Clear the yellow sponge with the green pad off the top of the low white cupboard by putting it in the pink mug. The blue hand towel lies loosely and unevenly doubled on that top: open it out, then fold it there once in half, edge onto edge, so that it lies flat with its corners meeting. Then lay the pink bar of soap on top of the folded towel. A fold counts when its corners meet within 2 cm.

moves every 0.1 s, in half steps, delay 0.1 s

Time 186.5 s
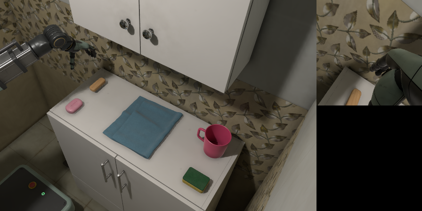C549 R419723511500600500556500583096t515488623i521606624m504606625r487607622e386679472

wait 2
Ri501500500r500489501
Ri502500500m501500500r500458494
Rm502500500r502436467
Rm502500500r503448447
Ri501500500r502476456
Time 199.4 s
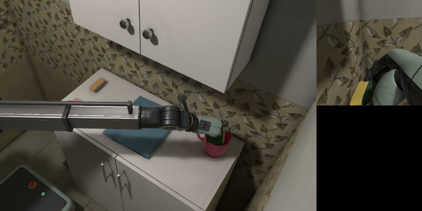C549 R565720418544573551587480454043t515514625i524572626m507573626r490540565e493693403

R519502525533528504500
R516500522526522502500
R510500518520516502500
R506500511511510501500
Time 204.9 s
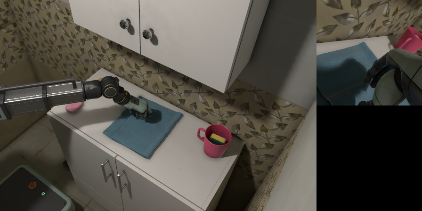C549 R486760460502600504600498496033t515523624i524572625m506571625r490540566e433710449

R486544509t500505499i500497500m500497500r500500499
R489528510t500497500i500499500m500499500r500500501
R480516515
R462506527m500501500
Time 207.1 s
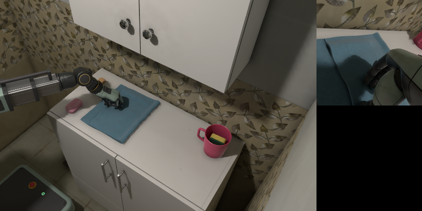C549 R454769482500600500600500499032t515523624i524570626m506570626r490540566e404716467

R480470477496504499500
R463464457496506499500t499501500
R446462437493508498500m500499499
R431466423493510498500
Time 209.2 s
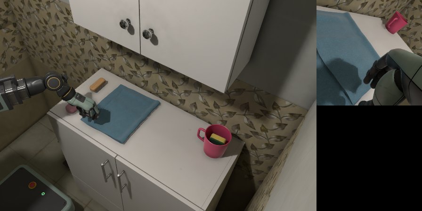C549 R431757455502600491599497487032t515523624i524570626m506570625r490540566e379707449

R501520502502500499500
R501536502504500499500
R502548499506500498500
R502552499
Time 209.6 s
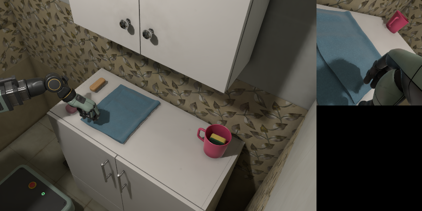C549 R431760455502600492599497487032t515523624i524570626m506570625r490540566e379709449

R502546499504500499500
R501534502
R501522502t500502500i500498500m500499500
R503512501
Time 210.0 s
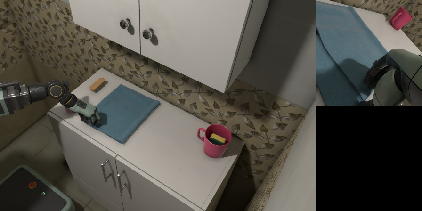C549 R431768455503600494599496487032t515523624i524570626m506570625r490540566e379715448

R506504500t501507499i500496500m500498500r500500498
R508502499t500502500r501500500
R508500499t500504500i500495500m500496501
R508500499t499503501i500495500m500496501r500500501
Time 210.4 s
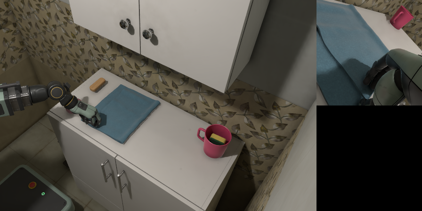C549 R432769455503600494599496487025t516528624i524567626m506568625r490540565e380716448

R508500499t500504500i500495500m500496500
R510500499t500504500i500495500m500495500
R510502499t500503499i500498499m500498499
R508500499t500507498i499496499m500497499r500500498
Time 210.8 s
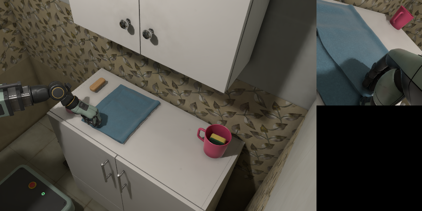C549 R433769455503600494599496487016t515531625i524562626m506563625r490540566e381716448

R508502499t501511497i499495498m500495498r500500497
R509500501t501510497i499495499
R509500501r500500497
Rr500500497
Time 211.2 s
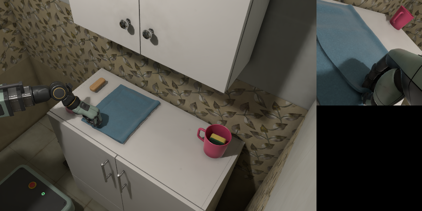C549 R434769455503600494599496487003t516539622i523557624m506558624r490540564e382717448

R504498501t500505499i500497499
R506490498m500498500r500500497
R509480495
R514464491t500506498i499496499r500501497
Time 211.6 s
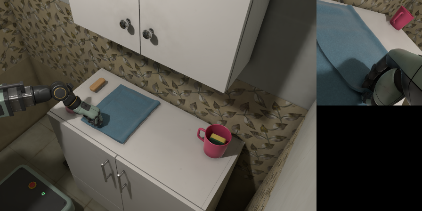C549 R435769455503600494599496487003t516539623i523557624m506558624r490540560e383716448

R519452488m500497499
R519450488r500501498
R516458491r500501498
R509474495
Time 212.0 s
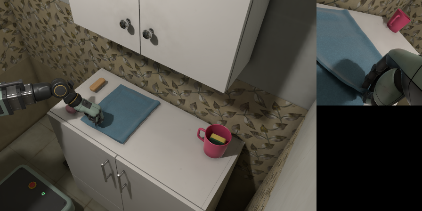C549 R438762453503600494599496487002t516539623i523557625m507557624r490541557e385711446

Rr500501499
Rr500501500
hold
hold
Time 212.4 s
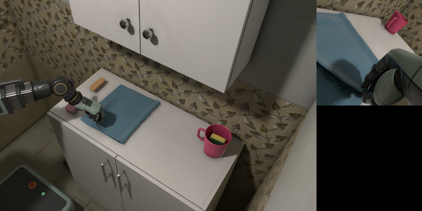C549 R439759452503600494599496487002t516539623i523557625m507557624r490543556e386709446

R508492498500502500500
R517480493500504500500
R533460485502506499500
R547442476503508501500
R564424469503512501500
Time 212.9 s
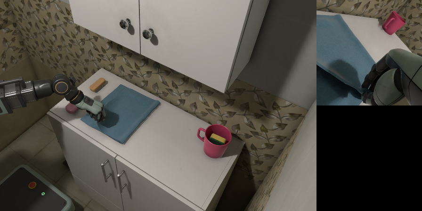C549 R441756451503600495599496485002t516539623i523557625m507557624r490543556e388707446

R574410463501514502500
R581402459500516500500
R585402458500516500500
R588406455502518499500t501507498
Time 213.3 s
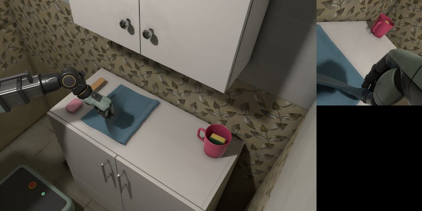C549 R453741445502600496597497478002t515539623i523557625m507557624r490543556e399696443

R594414453502518499500
R599430447503518501500i500496499
R599452443503518501500i500495499m499497499
R599484436503520501500
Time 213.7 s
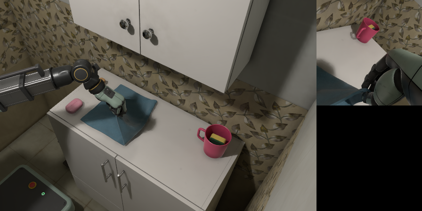C549 R468728437501600497595498468002t515540623i523557625m507557624r490543556e414684439

R594512432502520499500
R591542431500520500500t501508498m500496499
R584562429500518500500
R580578430502518499500
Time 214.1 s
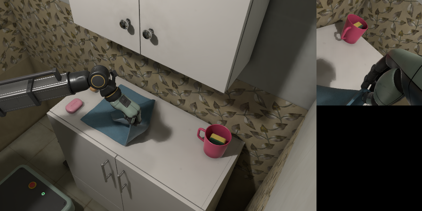C549 R483730426500600498591499458002t515539623i524556625m506556624r490543556e430683433

R577584431502516499500t501509497i499494498m500496498
R572590437502516499500
R567596441500514500500
R564598446500512500500
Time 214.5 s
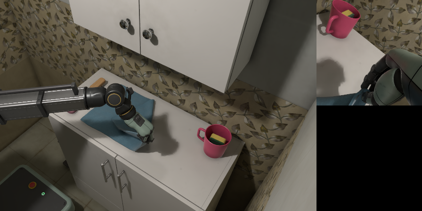C549 R496744415500600500586500450001t515539624i524556625m506556625r490543556e444694425

R559596449500510500500
R553588456502508499500
R545578462
R535562472499504498500
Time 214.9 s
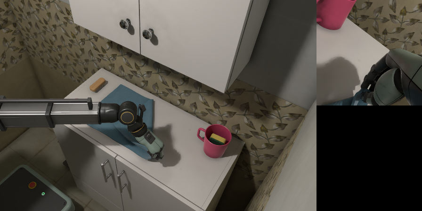C549 R505760406499600500583501445001t515539623i524556625m506556624r490543556e455707419

R527548481
R517532488
R512520492500500500500
R509510495t501505498i499498499m500498499r500499502
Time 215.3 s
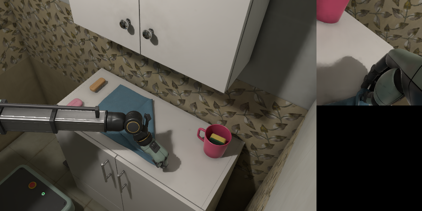C549 R510768403500600500583500444001t515539623i524556625m506556624r490543556e460715415

R509504495t501500500i499500500m499500500r500498506
R509498495t500493501i500506500m500505501r500499507
R507494496t500488501i500510500m500510501r500500506
R504482499t500488501i500510500r500499505
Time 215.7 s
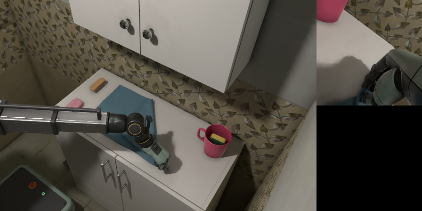C549 R511769402500600500583500444008t515536624i524559625m506559625r490541562e461716414

R499470504t500498500i500501500m500501500
R483458518500494500500t501500500i500500501m500500499
R465452536499486498500t500500499i500501500m500501500
R438460562499476498500t500496500i500504500m500505500
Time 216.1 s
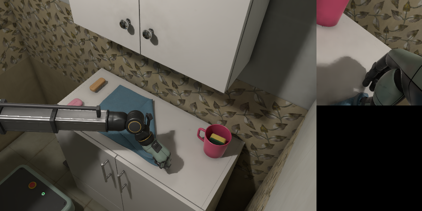C549 R511764403500600500584500445019t515530624i524564626m506564625r490540566e461713414

R417472581499468498500t500499500i500501499m500501500
R405484596499464498500t500497500i500503500m500503500
R398490602499462498500i500502500m500501500
R397492603499462498500t500496500i500504500m500504500
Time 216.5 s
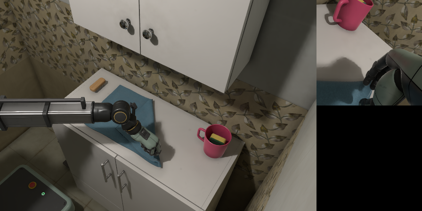C549 R498760415501600500592499460026t515527624i524567625m506567625r490540566e448709421

R397492603499460498500
R396492601500460500500m500502500
R398492602502460499500
R400492600502462499500
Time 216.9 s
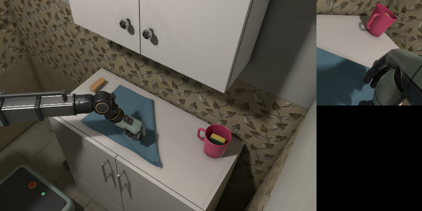C549 R481759432502600499598498481032t515524624i524570625m506570625r490540566e430708430

R405492596501464497500
R420494578499470498500
R441494559500478500500
R467498534500486500500
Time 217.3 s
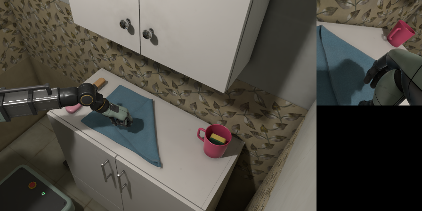C549 R466757446504600499600496500032t515523624i524570625m506570625r490540566e414708437

hold
hold
hold
hold
R498508501
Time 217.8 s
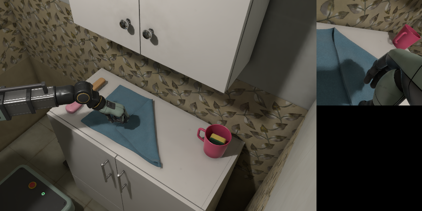C549 R463757449504600500600496505032t515523624i524570625m506570625r490540566e410708439

R496518501
R492536501
R492548502
R492552502
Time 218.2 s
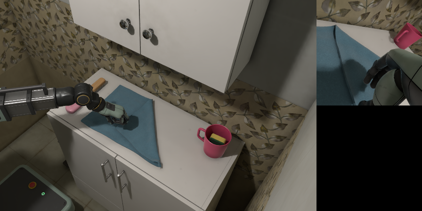C549 R463761449504600500600496505032t515523624i524570625m506570625r490540566e409709439

R494546502
R496534501
R498522501t500502500i500499500m500498500
R503512501t500501500i500501500m500499500
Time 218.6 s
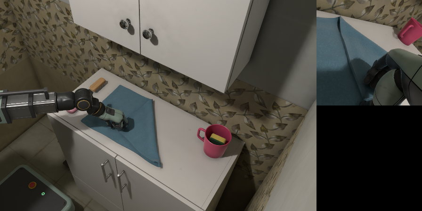C549 R462768450504600500600496505032t515523624i524570625m506570625r490540566e408716439

R506506500t501506499i500498500m500498499r500500499
R509502501t500501500i500499500m500499500r500501500
R509500501t500504500i500496500m500496500
R509500501r500500501
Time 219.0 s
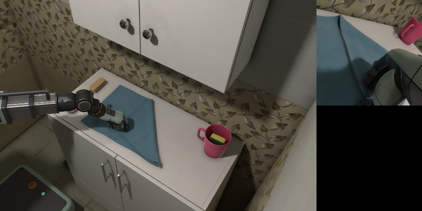C549 R463769450504600500600496505027t515527624i524568625m506568625r490541566e409717439

R509500501t500503500i500497500m500496500
R509500501t500504500i500497500m500496500
R509500501i500495500m500496500
R509500501t500504500i500497500m500496500
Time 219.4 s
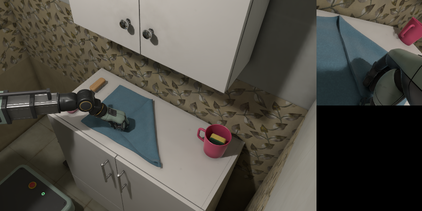C549 R464769450504600500600496505018t515530624i523564625m506563625r490540567e410717439

R509500501t500504500i500497500m500496500
R509500501t500504500i500497500m500496500
R509500501t500504500i500497501m500496501
Rt500504500i500497501m500496501
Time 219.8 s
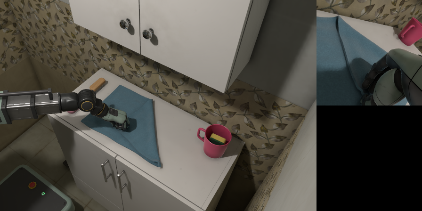C549 R465769450504600500600496505009t515534624i523559625m506558625r490540567e412717439

Rt500504500i500497500m500496500
R504492501t500504500i500495500m500495500
R509480501t500505500i500495500m500495500
R517464501t500505500i500495500m500495500
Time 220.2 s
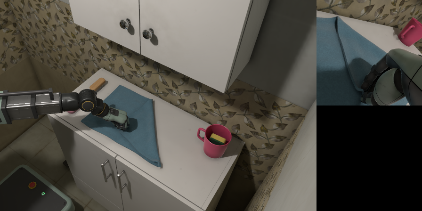C549 R466769450504600500600496505001t515538625i524555626m506553626r490540567e412717439

R524450503t500506499i500494499m500494499
R524450503t500508499i500494498m500495499
R518458503t500507499i500496499m500498499
R511474501t500509497i499497499m499496497r500500499
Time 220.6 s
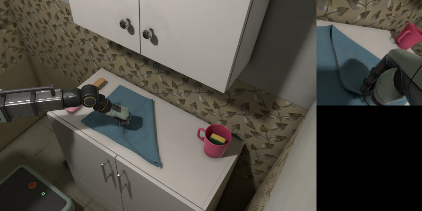C549 R469762450504600500600496505000t515539626i524549625m507551627r490540567e415712439

Rt500514495i498496499m499493496r500500497
R503496501t501515494i498495498m499491495
Rm499491496r500500497
Rr500500497
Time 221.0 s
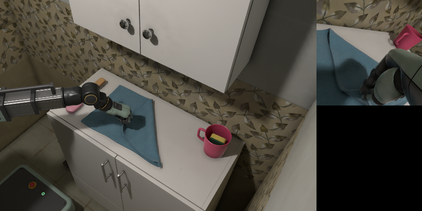C549 R470759450504600500600496505000t516542625i524548625m507551626r490540564e417709439

Rr500500497
Rr500500497
R507494502r500500497
R515486501
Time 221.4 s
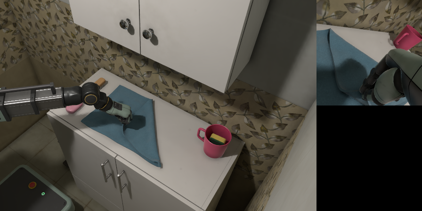C549 R470759450504600500600496505000t515542625i524549625m507551627r490540560e417709440

R533468504501500497500r500501497
R552450506
R573434510501500496500
R590422511500500494500r500501499
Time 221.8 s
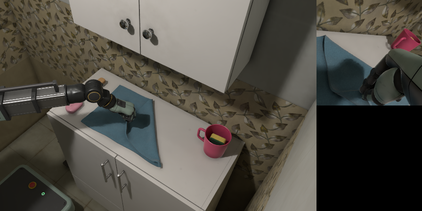C549 R476754450505600500600495505000t515542625i524549625m507551627r490541557e420706440

R600416512499498492500
R609416511501498491500r500501499
R613426512501498491500r500501499
R618442513501500491500
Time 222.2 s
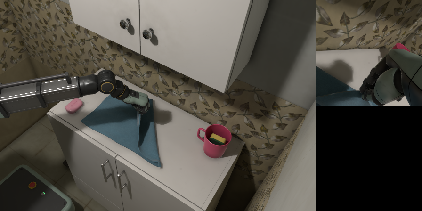C549 R492741452508600501599492506000t515542625i524549625m507551627r490542556e434696442

R619470512499500492500
R619498512499500492500
R619526510499498492500
R617550511501498491500
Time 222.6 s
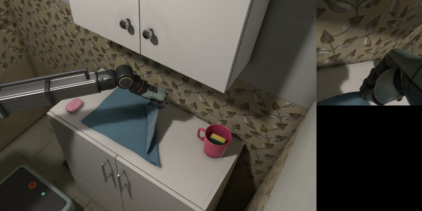C549 R511736454513599501599487506000t515542625i524549625m507551627r490543555e451691443

R613568512501498491500
R609578511501498491500
R602586511499500492500
R598588510499500492500
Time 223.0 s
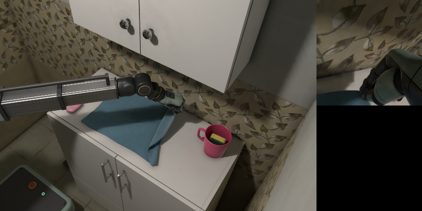C549 R530747455517599501598483507000t515542624i524549625m507551627r490543555e468701445

R587586510500500494500
R575580510
R559566506
R542554505
